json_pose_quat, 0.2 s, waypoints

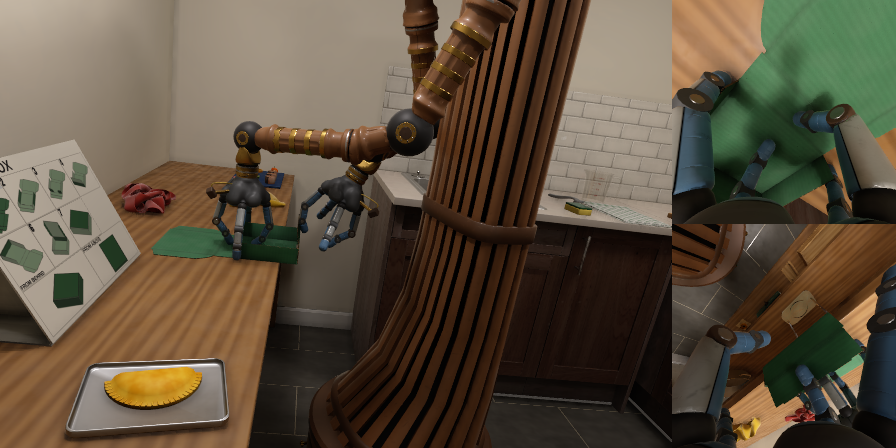R 345 -35 899, 41 -10 -91, 88 -23 42, 60, tips 0 -40 179, 146 0 158, 0 40 179, -146 0 158. L 544 -89 859, 0 0 -100, 97 -25 0, 46, tips 0 31 178, 105 0 180, -1 -34 178, -111 0 178. Camera 733 1163 1297, -33 -90 -28, -94 30 13
{"right": {"position": [0.345, -0.035, 0.899], "rotation": [0.170, 0.772, 0.597, 0.134], "gripper": 0.060, "thumb": [0.000, -0.040, 0.179], "index": [0.146, 0.000, 0.158], "middle": [0.000, 0.040, 0.179], "ring": [-0.146, 0.000, 0.158]}, "left": {"position": [0.544, -0.089, 0.859], "rotation": [0.001, -0.790, -0.613, 0.003], "gripper": 0.046, "thumb": [0.000, 0.031, 0.178], "index": [0.105, 0.000, 0.180], "middle": [-0.001, -0.034, 0.178], "ring": [-0.111, 0.000, 0.178]}}

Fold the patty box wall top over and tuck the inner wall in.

{"right": {"position": [0.345, -0.035, 0.898], "gripper": 0.061, "middle": [-0.001, 0.041, 0.179]}, "left": {"position": [0.542, -0.088, 0.851], "rotation": [0.000, -0.790, -0.613, 0.000], "gripper": 0.052, "thumb": [0.000, 0.032, 0.178], "index": [0.102, 0.000, 0.180], "middle": [-0.002, -0.039, 0.181], "ring": [-0.110, 0.000, 0.179]}}
